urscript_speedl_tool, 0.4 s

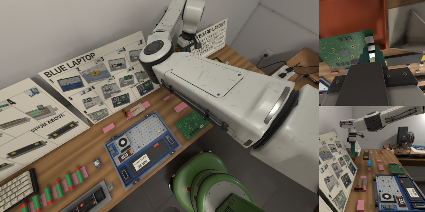R 145 486 526, 1 100 0, 82 0 58, 18. Base. Head -35 68. Camera 568, 0 93 38, 100 0 0

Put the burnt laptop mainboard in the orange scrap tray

speedl(in_tool([0.068, 0.000, 0.002, 0.00, 0.00, 0.00]), a=5)
rq_move(254)
set_base([0.000, 0.000, 0.000])
set_head([0.00, 0.00])
